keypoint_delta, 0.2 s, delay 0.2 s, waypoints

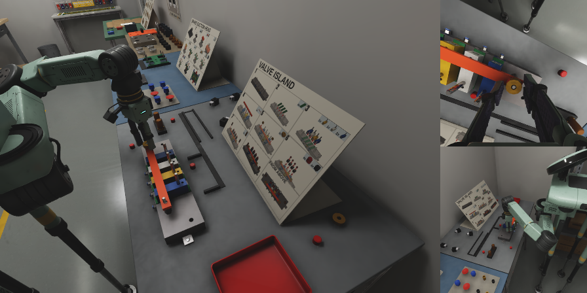R -256 420 545, 0 100 0, -74 1 67, 37. Base. Camera 517, -4 64 77, 100 6 0

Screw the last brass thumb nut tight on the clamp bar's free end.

R501480499499500500500500501 B499501500
